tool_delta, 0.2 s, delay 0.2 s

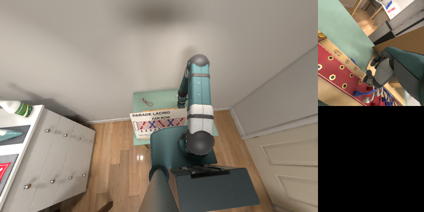R 190 917 365, -14 99 -2, 11 -1 -99, 8, tips 18 31 107, 18 64 108, 7 43 74. Base. Head -6 63. Camera 965, 0 89 45, 100 0 0

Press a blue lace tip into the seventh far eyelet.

R500499504500500500501t500500500i500500500m500500500 B500500500
